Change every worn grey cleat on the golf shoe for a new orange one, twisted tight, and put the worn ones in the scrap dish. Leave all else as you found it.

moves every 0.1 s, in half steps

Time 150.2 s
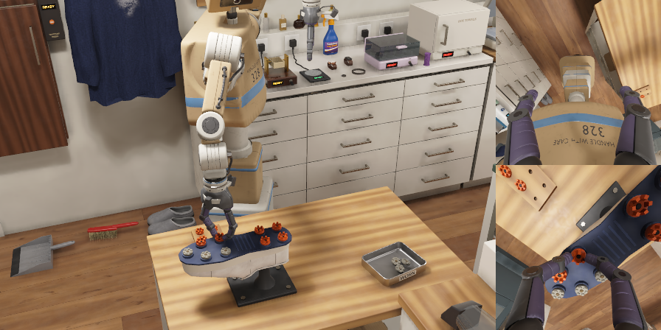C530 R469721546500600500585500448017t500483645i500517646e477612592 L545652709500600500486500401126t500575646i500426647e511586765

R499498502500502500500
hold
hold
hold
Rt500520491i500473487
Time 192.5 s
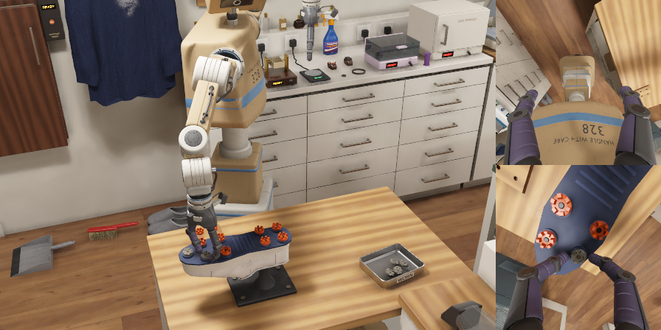C530 R461721528500600499572500431029t500477645i500523646e469625586 L545652709500600500486500401126t500575646i500426647e511587765

Rt500504500i500496500
Ri500496501
Rt500504500i500496500
Rt500499500i500499499
Rt500506498i500489496
Rt500514495i500478491
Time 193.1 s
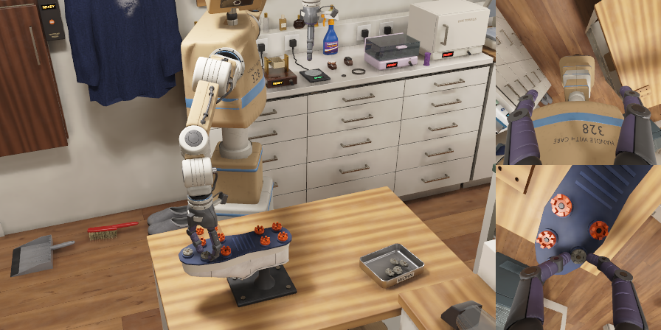C530 R461721528499600500572501431022t500480645i500519646e469626586 L545652709500600500486500401126t500575646i500426647e511587765

Rt500519492i500472487
Rt500521491i500469485
R499498504t500524488i500465480
Ri500464480
R499500504500498500500t500525487i500463479
R497500503500494500500
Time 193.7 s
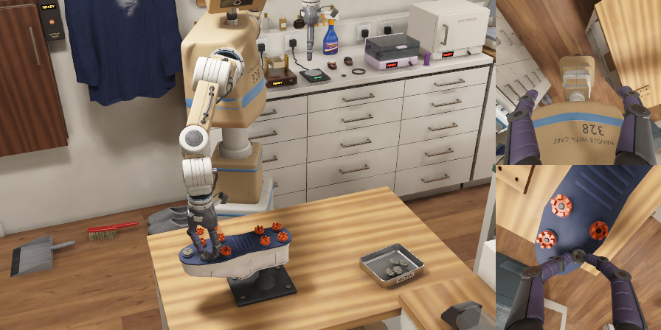C530 R461721528499600500573501431017t500483645i500517645e469626586 L545652709500600500486500401126t500575646i500426647e511587765

R497500503500488500500t500525488
R497500503500484500500
R499500504500482500500
R499500504500480500500
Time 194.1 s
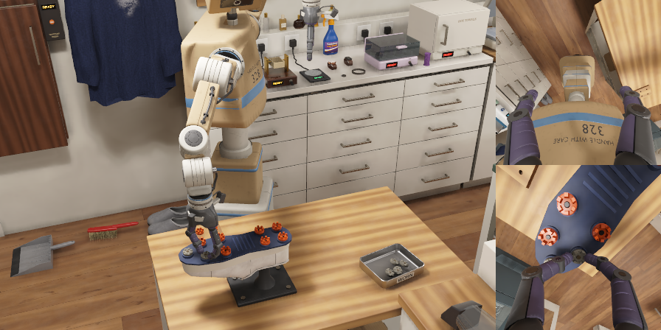C530 R461721528499600500580501439017t500483645i500517645e470626586 L545652709500600500486500401126t500575646i500426647e511587765

R499500504501480498500
R499500504501482498500
R499502504500480500500
R499502504500480500500
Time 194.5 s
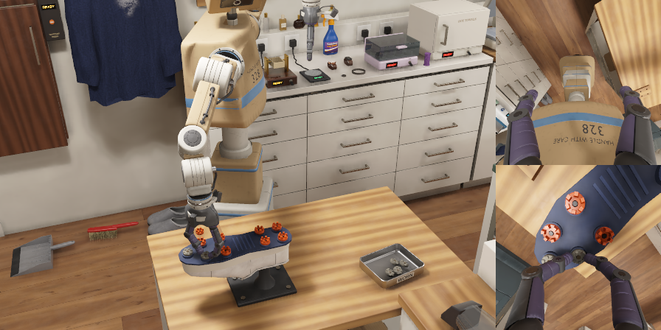C530 R461721528500600500587500451016t500484645i500516645e470626586 L545652709500600500486500401126t500575646i500426647e511587764

R499502504500480500500
R499502504500482500500
R497502503500488500500
hold
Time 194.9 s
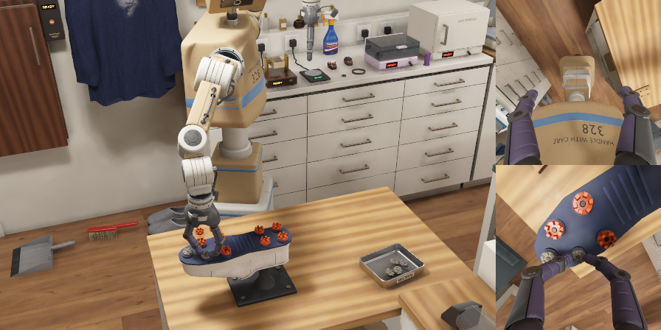C530 R462721528500600500592500461015t500484645i500516645e471627585 L545652709500600500486500401126t500575646i500426647e511587764

hold
R499504504500490500500t500523489i500466481
R499504504500484500500t500519492i500471486
R499504504501480498500t500515494i500477490
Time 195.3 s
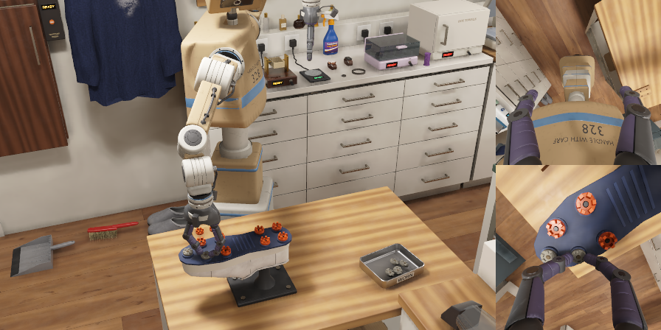C530 R462721528499600500594501467015t500484645i500516645e471627585 L545652709500600500486500401126t500575646i500426647e511587764

R497504503501480498500t500510496i500482493
R497504503500480500500t500508497i500487495
R499504504500480500500
R499502504500480500500
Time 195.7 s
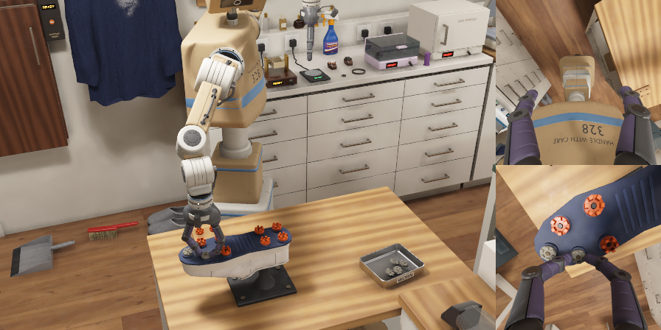C530 R462721528500600500598500480017t500483645i500516645e471627585 L545652709500600500486500401126t500575646i500426647e511587764

R497502503500482500500
R497502503500488500500
hold
hold
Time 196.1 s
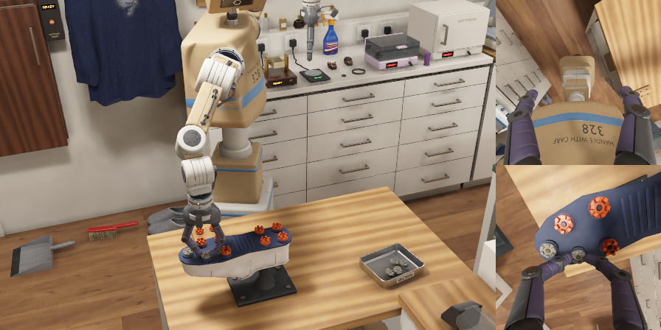C530 R462721528500600500599500489017t500483645i500517645e472628585 L545652709500600500486500401126t500575646i500426647e511587764

R499502504500484500500
R499502504500468500500
R499500504501454498500
R497500503501446498500i500487496
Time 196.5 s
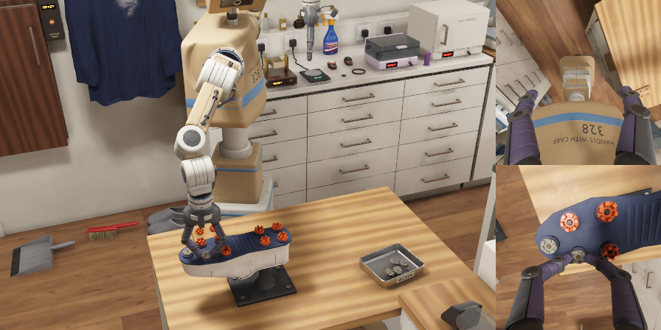C530 R462721528500600500600500509017t500483645i500516645e472628585 L545652709500600500486500401126t500575646i500426647e511587764

R497500503500432500500
R499500504500424500500t500508498i500488497e507526491
R499500504500418500500t500507498i500489497
R499502504500418500500t500506498i500491497
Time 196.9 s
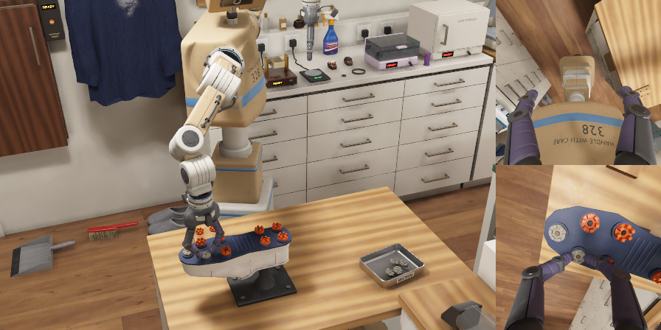C530 R463721529500600500580500559017t500483645i500517646e474632584 L545652709500600500486500401126t500575646i500426647e511586765

R499502504501418498500
R499502504501418498500i500492497
R499502504500420500500t500506498i500492498
R499502504498418499500
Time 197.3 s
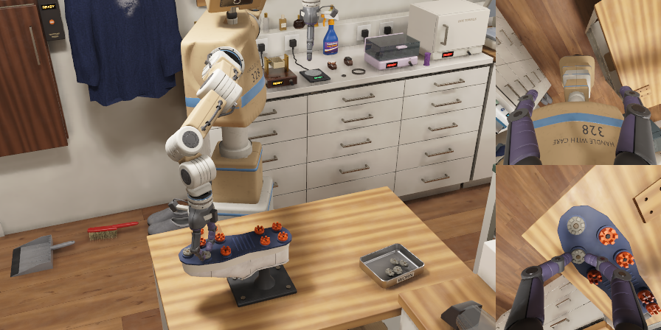C530 R463721530500600500532500595018t500482645i500517646e474635583 L545652709500600500486500401126t500575646i500426647e511586765

R499502504501418498500i500492498
R499502504501420498500t500505499
R499502504501420498500
R499502504500416500500e496508499
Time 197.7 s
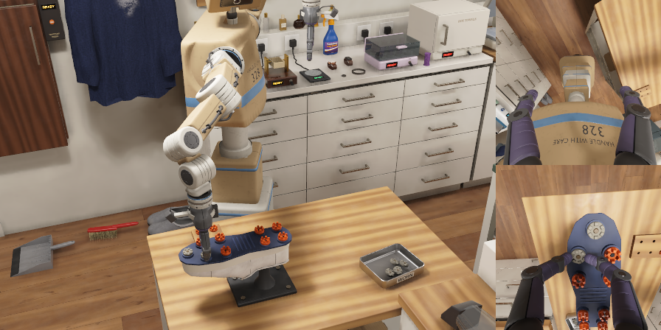C530 R463721531500600500472500596018t500482645i500517646e473639582 L545652709500600500486500401126t500575646i500426647e511586765

R499502504500418500500
R499502504500418500500e498502499
R499502504501420498500
R499502504501420498500e496506499
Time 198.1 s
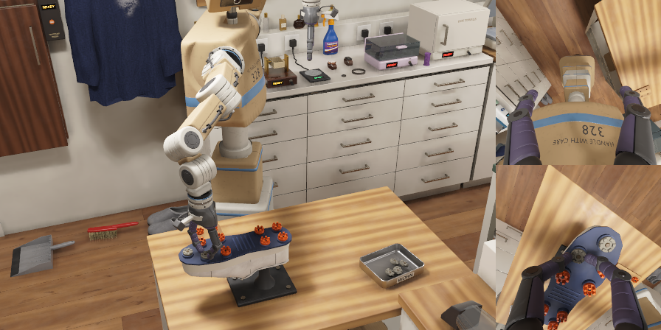C530 R463721531500600500423500564018t500483645i500517646e472639582 L545652709500600500486500401126t500575646i500426647e511586764

R499502504498416499500
R498502506498418499500e500502500
R499502504500418500500e494500498 Le501498496
R499504504500418500500
